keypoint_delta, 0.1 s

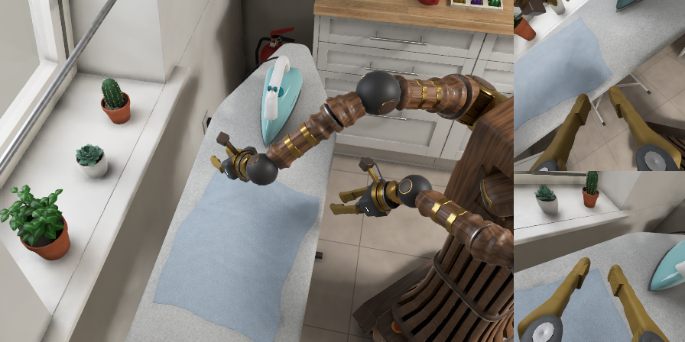R -125 1034 852, -49 57 66, 80 0 60, 31. L 168 1061 720, -65 68 34, 56 14 82, 31. Camera 2007, -3 79 61, 100 4 0

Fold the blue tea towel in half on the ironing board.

R498530503500500500500500500 L473521521488483508497494502
